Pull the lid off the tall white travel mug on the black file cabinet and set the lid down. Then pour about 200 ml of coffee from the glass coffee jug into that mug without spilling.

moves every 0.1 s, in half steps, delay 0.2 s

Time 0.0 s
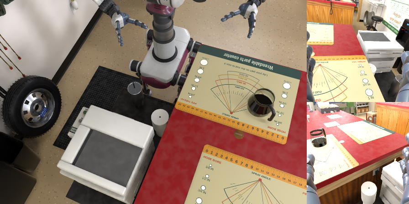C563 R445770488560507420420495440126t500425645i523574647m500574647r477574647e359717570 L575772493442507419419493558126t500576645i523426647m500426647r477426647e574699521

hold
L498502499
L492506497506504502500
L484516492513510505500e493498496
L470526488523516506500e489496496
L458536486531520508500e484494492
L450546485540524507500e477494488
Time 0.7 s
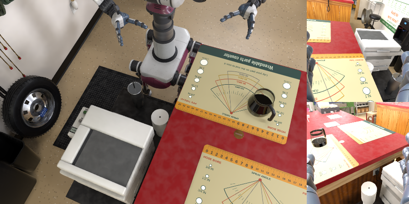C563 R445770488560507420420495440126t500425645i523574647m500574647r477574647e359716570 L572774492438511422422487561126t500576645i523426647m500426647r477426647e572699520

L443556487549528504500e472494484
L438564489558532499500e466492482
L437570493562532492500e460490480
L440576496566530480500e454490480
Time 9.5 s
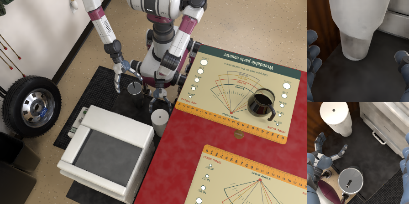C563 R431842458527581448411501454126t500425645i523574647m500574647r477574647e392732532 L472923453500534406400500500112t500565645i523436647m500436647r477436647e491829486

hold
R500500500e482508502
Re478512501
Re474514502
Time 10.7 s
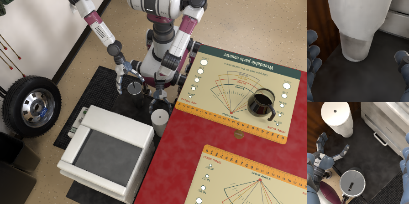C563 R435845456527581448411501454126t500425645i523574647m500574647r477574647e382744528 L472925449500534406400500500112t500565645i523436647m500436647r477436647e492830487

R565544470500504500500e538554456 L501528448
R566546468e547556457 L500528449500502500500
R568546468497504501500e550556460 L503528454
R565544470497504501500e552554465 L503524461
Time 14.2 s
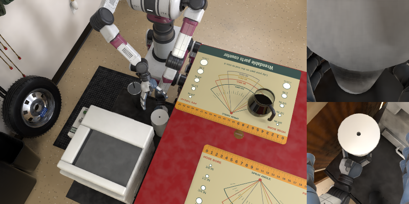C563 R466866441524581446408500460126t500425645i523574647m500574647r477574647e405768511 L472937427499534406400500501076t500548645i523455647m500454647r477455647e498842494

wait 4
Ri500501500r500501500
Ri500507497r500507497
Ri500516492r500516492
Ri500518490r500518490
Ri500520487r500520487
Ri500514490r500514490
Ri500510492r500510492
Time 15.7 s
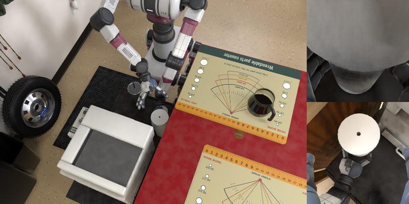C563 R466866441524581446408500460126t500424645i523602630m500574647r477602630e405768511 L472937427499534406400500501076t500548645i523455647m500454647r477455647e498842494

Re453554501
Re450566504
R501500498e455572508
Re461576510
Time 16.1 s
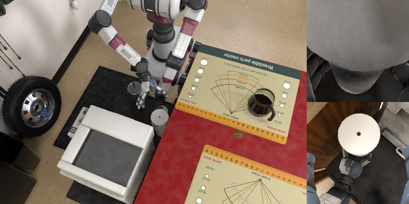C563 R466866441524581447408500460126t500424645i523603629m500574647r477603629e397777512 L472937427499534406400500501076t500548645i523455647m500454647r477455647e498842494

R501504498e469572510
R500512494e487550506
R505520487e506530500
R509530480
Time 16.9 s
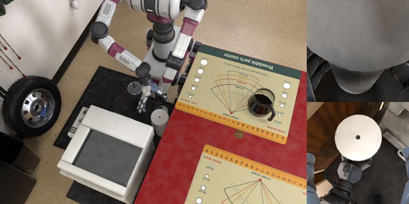C563 R468874436524581447409500460126t500424645i523603629m500574647r477603629e397797512 L472937427499534406400500501076t500548645i523455647m500454647r477455647e498842494

R512548472
R509540480
R507532486
R504526489
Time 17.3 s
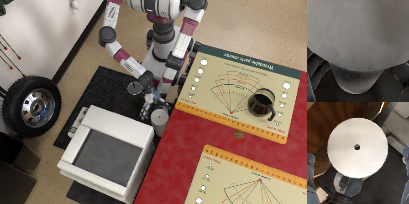C563 R470885430523581446408500460126t500424645i523603629m500574647r477603629e406805512 L472937427499534406400500501076t500548645i523455647m500454647r477455647e498842494

R503520491
R502510494
hold
hold
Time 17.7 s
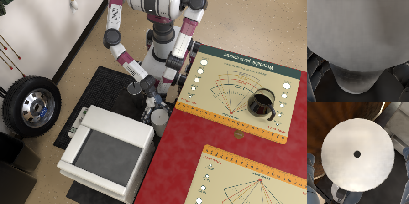C563 R471890427523581446408499460126t500424645i523603629m500574647r477603629e410808512 L472937427499534406400500501076t500548645i523456647m500454647r477455647e498842494

Rt500501500m500499500
Rt500505500m500495500
hold
Rt500504500m500496500
Rt500504500m500496500
Rt500504500m500496500
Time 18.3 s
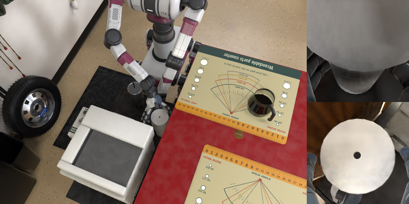C563 R471890427523581446408499460118t500431645i523603629m500566647r477603629e410808512 L472937427499534406400500501076t500548645i523456647m500454647r477455647e498842494

Rm500496500
Rt500499500m500496500
Rt500498500m500496500
Rt500504501i500499501m500494501r500499501
Rt500516503i500495504m500478503r500495504
Rt500526504i500494505m500463501r500494505
Rt500527503i500494505m500459499r500494505
Rt500527502i500494505m500458498r500494505
Ri500494505r500494505
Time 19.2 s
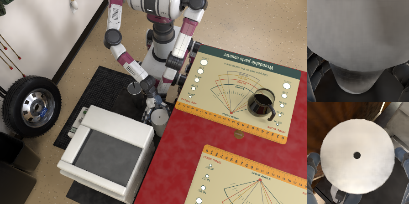C563 R471890427523581446408499461109t500434646i523598633m500561647r477598633e410808512 L472937427499534406400500501076t500548645i523456647m500454646r477455646e498842494

Ri500493505r500493505
Ri500493504m500457498r500493504
hold
Ri500494503r500494503
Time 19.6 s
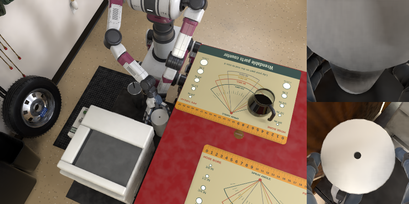C563 R471890427523581446408499461108t500435646i523591639m500561647r477591639e410808512 L472937427500534406400500501076t500548645i523456647m500454646r477455646e497843494

Ri500493504r500493504
R500498500
R500490500i500494503r500494503
R500484500
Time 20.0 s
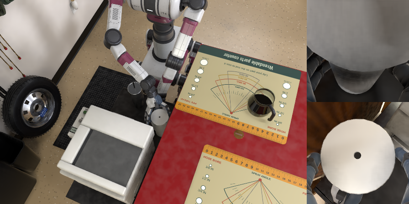C563 R471890427522581446408499461108t500435645i523582643m500561647r477582643e410808512 L472937427500534406400500500076t500548645i523456647m500455646r477455646e497843495

R501478498m500458498
R500472500
R499474502
R500470500
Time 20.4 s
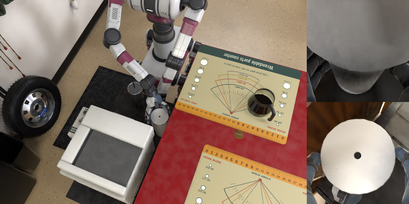C563 R471886427523581446408499461108t500436645i523579645m500561647r477579645e409805512 L472937427499534406400500501076t500548645i523456647m500455646r477455646e497843495

R500466500
R498470499
R500478500
R500486500
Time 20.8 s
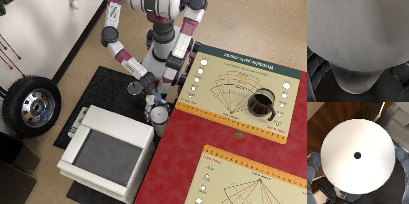C563 R471880427523581446408499461108t500436645i523579645m500561647r477579645e407801511 L472937427499534406400500501076t500548645i523456647m500455646r477455646e498842494

hold
R500498500
hold
Lt500475497i500515498m500512499
R492500504 Lt500488500i500507500m500506500r500506500
R482498509501504498500 Lt500501500i500499500m500499500r500499500
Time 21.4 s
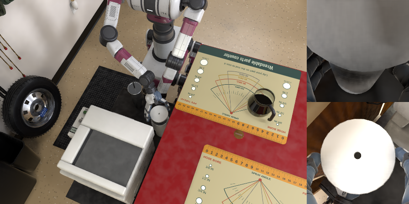C563 R471878427523581446408499460108t500436645i523579645m500561647r477579645e406800511 L472937427499534406400500501076t500548645i523456647m500455646r477455646e498842494

R465498516501508498500e461498508 Lt500502500i500498500m500498500r500498500
R452496522500510500500e450496510 Lt500502500i500497500m500497500r500497500
R437496529500514500500 L499494508t500503500i500497500m500496500r500496500
R427494534500516500500 L499486523t500508500i500491500m500492500r500492500
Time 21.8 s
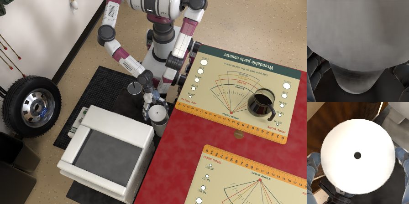C563 R466878430521581445407500464108t500436645i523579645m500561647r477579645e399799512 L472937427499534406400500501080t500551645i523454647m500453646r477453646e498843495

R419494538500518500500 L500476542t500517500i500485500m500486500r500485500
R417494539502518501500 L500466561t500516500i500486500m500487500
R417494537502518501500e430494531 L501450572502500501500i500488500m500488500r500488500
R416496537500518500500 L499436578502502501500e474434466
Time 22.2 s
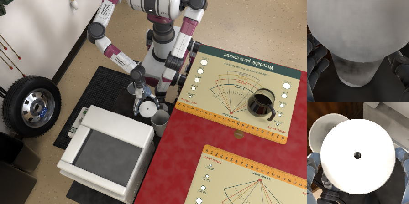C563 R450876437514580442403500476108t500436645i523579645m500561647r477579645e383796517 L472933434499534406400500501101t500561645i523442647m500442647r477442647e495836489

R415502538500518500500 L498422573504504499500
R416504537502518501500 L498412563509506499500
R418514535502518501500 L496404547511506498500i500499500
R419524533500518500500 L497396533513508498500
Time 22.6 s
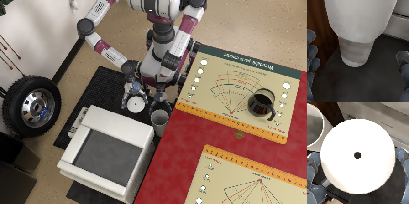C563 R432876445507581441401500489108t500436645i523579645m500561647r477579645e370795525 L472919450496538407400500504118t500568645i523433647m500433647r477433647e491820481

R421536532500516500500 L497392522515510499500
R427544528500514500500e464528538 L495390515515510499500
R435556524502512501500e473538535 L496390507517506500500
R440566520500510500500e483542530 L496390499517500500500
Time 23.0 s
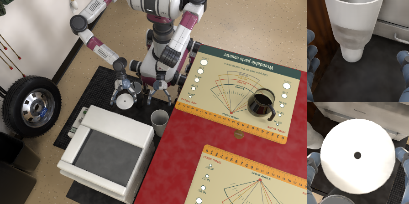C563 R415881452499581441400500501108t500436645i523579645m500561647r477579645e360799534 L471897457490548413401500511119t500569645i523432647m500432647r477433647e491796473

R449574514499510502500 L498388489515494499500
R456580512499508502500 L499390478515490499500
R463584510500506500500 L498392468516484501500e558374505
R467586510500504500500 L499396460516478501500e558380516
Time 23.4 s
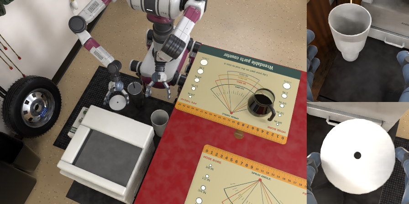C563 R403896456495581441400500509108t500436645i523579645m500561647r477579645e359808539 L470874457491558419401499510119t500569645i523432647m500432647r477433647e499768470

R471588509500504500500 L502398456515474501500e558394522
R478586507 L504398453513472500500e557412524
R483590507500502500500 L511402451513470500500e555428525
R488592504 L518404447510468501500
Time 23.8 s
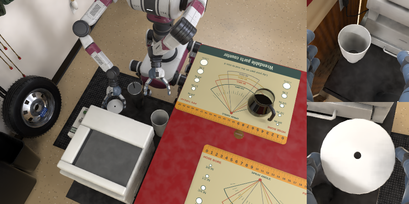C563 R396915458493581442401500512108t500436645i523579645m500561647r477579645e362819541 L471852449504567425400498494119t500569645i523432647m500432647r477433647e512746474

R494588506 L530408449508466501500
R498580506 L545416450505464498500
R501570503 L560428449501462496500
R502558501 L572440451498462495500
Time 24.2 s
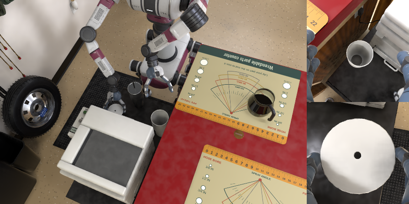C563 R393934460493581442401500513107t500436645i523579645m500561647r477579645e370831541 L476832438520572433405499470119t500569645i523432647m500432647r477433647e523734479

R502540501 L583454455496462494500
R499528502 L590464459492462493500
R500522500 L595474463491464490500
R500518500 L598480466491466490500
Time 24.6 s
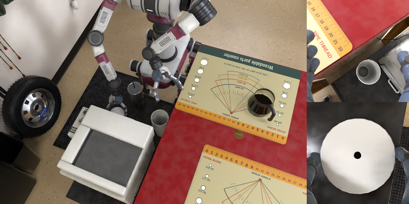C563 R393945460493581442401500512107t500436645i523579645m500561647r477579645e378838542 L493820428540570441417501445119t500569645i523432647m500432647r477433647e531731481

R502512501 L601484469491466490500
L604484474491466489500
R500504500 L603484476491466489500
L602486480491466489500
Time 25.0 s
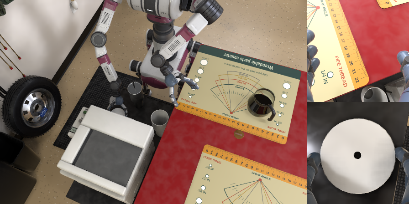C563 R393948460493581442401500513107t500436645i523579645m500561647r477579645e380840542 L514815421558563449433502426119t500569645i523432647m500432647r477433647e537731481

L605486483492468487500
L604488485494468487500
L605490490494468487500
L606490492494468485500
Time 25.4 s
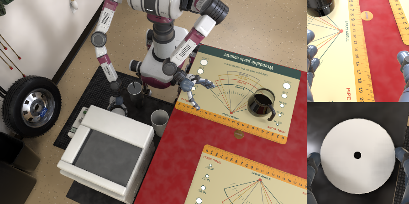C563 R393948460493581442401500513107t500436645i523579645m500561647r477579645e380840542 L537812417574555462453502412119t500569645i523432647m500432647r477433647e543733480

L606490494496470486500
L606490494496470486500
L607490497496470486500
L607490497496470486500
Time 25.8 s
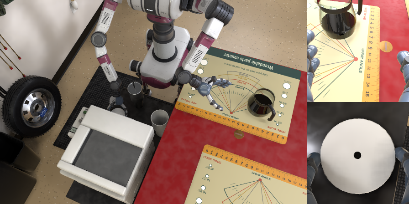C563 R393948460493581442401500513107t500436645i523579645m500561647r477579645e380840542 L560810416586547479475502403119t500569645i523432647m500432647r477433647e549736479

L601492496496472488500
L590494497498476489500
L571494497497480490500
L549494498498486493500
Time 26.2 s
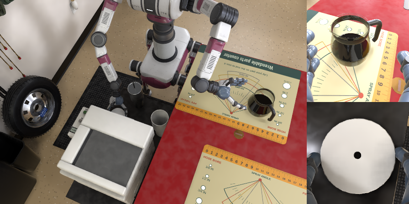C563 R393948460493581442401500513107t500436645i523579645m500561647r477579645e380840542 L583808415592539497497501400119t500569645i523432647m500432647r477433647e554741478

L530496500499492496500
hold
hold
hold
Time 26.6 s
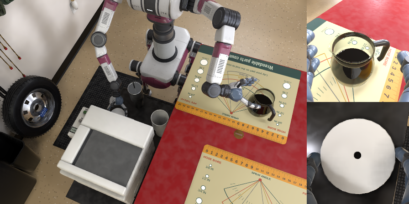C563 R393948460493581442401500513107t500436645i523579645m500561647r477579645e380840542 L592807415593535506506500400119t500569645i523432647m500432647r477433647e555743477

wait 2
Lr500499500
Lt500507498i500494498m500493498r500493498
Lt500518492i500482493m500481493r500481493
Lt500526485i500473487m500474487r500472486
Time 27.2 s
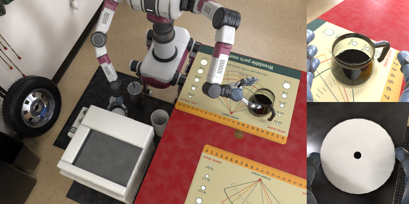C563 R393948460493581442401500513107t500436645i523579645m500561647r477579645e380840542 L592807415593535506506500400119t500569645i523432647m500432647r477432647e555743477

Lt500527482i500474485m500474485r500473484
Li500481488m500481488r500482488
Li500490492
Lt500506495
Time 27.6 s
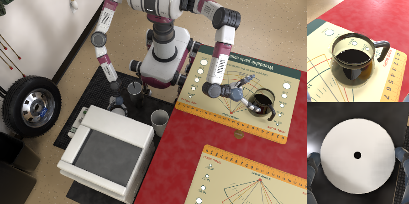C563 R393948460493581442401500513107t500436645i523579645m500561647r477579645e380840542 L592807415593535505506500400126t500594631i523405634m500404634r477403633e555743477

Lt500503498m500500499
Rt500517503m500471501 L501502498t500496504i500505503m500506503r500506503
Rt500505501m500492501 L503510499i500506503m500506503
Rt500499500m500501500 L503518499499498497500t500495505i500506504m500505503
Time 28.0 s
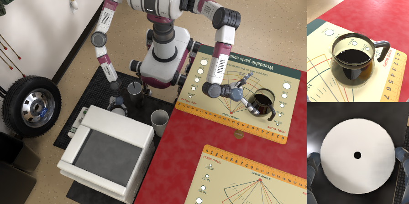C563 R393948460493581442401500513107t500436645i523579645m500561647r477579645e380840542 L592807415593535505506500400126t500602625i523400630m500398629r477398629e555743477

Rt500498500m500502500 L504526499499498496500t500495505i500505503m500506503r500506503
R502500501t500497500m500502500 L506534500501498496500t500499500i500501500m500501500r500501500
R501486503t500495501i500502499m500504501r500502499 L510544501502498494500t500494504i500504502m500503502r500503502
R499466502t500491500i500512493m500510500r500512493 L513550500500496494500t500497502i500499500m500501501r500501501
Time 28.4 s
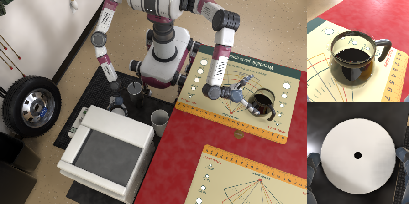C563 R393948460493581442401500513113t500434645i523579645m500564647r477579645e380840542 L593811415594533506507500400126t500597631i523407634m500406634r477407634e554747474

R497442503i500516491m500508500r500516491 L515554501500496494500t500494504i500501501m500503502r500503502
R495426509500502500500i500516490r500516490e439454511 L518556502500498494500t500492506i500503502m500504503r500504503
R490412518i500512491r500513491 L520556503t500492505i500504502m500504502r500505502
R485406526503502499500i500509493r500509493 L522554503501498496500t500502499i500500499m500499500r500499499
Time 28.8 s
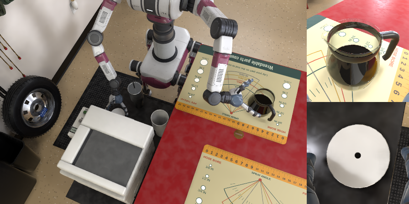C563 R393939461492581442401500513126t500425645i523591638m500574647r477591638e370832543 L596822416595529509510500400126t500592634i523408635m500408635r477409635e553756470

R478408541504504499500 L522550503501498496500t500505497i500498499r500497498
R471416554504506499500 L524546504m500498498
R467420560505506498500i500501499r500501499 L522536503499500497500
R466426562507506498500r500501499e441444554 L520528503
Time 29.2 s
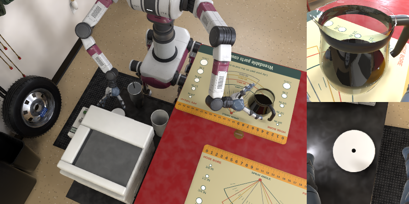C563 R389920468491582443401499516126t500424645i523602630m500574647r477602630e355818549 L601833416596526511511500401126t500591635i523409635m500408636r477409635e553764467

R468436557507506498500 L518524502500500500500
R472446550504506499500 L516520501
R479458537504504499500i500502498r500502498 L514516503
R485472525 L510512501
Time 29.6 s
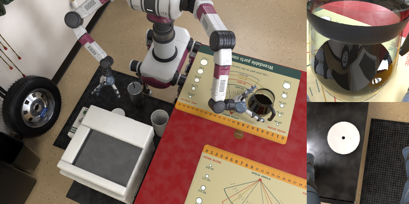C563 R383905480489584446402500520126t500424645i523601631m500574647r477601631e345808560 L605839417596525511512500401126t500593634i523408635m500409635r477409635e554769467

R494488513503502499500
hold
R500500500 L500500500
hold
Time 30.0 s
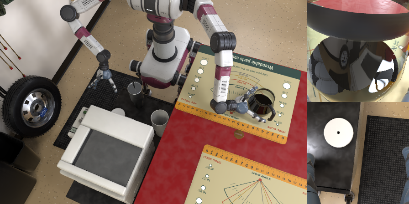C563 R380900485488585448402500522126t500424645i523601631m500574647r477601631e342805563 L607841417596525511511500401126t500593634i523408635m500409635r477409635e554770467

Lt500494505i500504503m500504504r500505504
hold
Lt500493505i500507505r500505504
Lt500491506i500506504m500506504r500505504
Lt500491505i500506504m500507504r500506504
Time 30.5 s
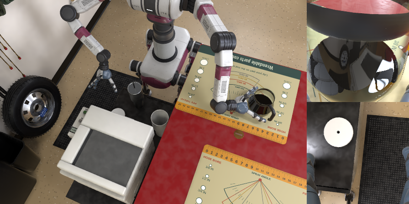C563 R380900485488585448402500522126t500424645i523601631m500574647r477601631e342805563 L607841417596525511511500401126t500589637i523411638m500411638r477412638e554770467

Li500506504m500507504r500506504
Lt500494504i500505504m500505504r500507504
Lt500497502i500506504m500504503r500506504
Lt500496502i500507504m500505503r500506503
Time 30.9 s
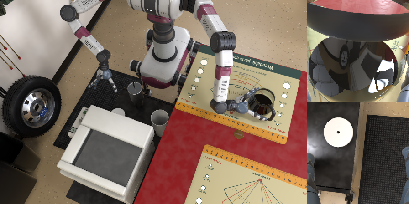C563 R380900485488585448402500522126t500424645i523601631m500574647r477601631e342805563 L607841417596525511511500401126t500581642i523418642m500418642r477419643e554770467

Lt500494501i500509502m500508503r500506502
Lt500496501i500508501m500502501r500507501
Lt500499500i500501500
Lt500501500i500497500r500501500
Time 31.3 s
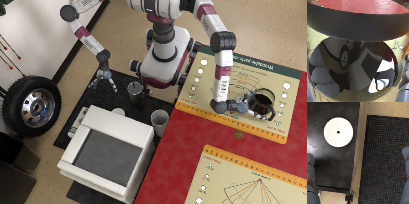C563 R380900485488585448402500522126t500424645i523601631m500574647r477601631e342805563 L607841417596525511511500401126t500575645i523427646m500423645r477426646e554770467

Lt500499500
Lt500497500
Lt500495501i500499500
Lt500495500
Lt500496500
Lt500497500
Lt500498500
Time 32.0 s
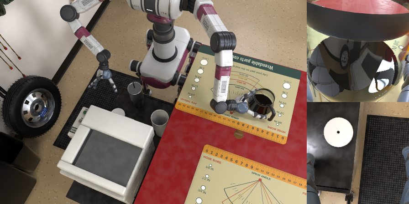C563 R380900485488585448402500522126t500424645i523601631m500574647r477601631e342805563 L607841417596525511511500401126t500568645i523423646m500421644r477427646e554770467

Lt500497502i500506502m500506502r500505502
Lt500487504i500511504m500511504r500511503
Lt500476504i500515505m500515505r500516504
Lt500474504
Lm500513505r500516504
Lt500475503i500512503
hold
Li500511503
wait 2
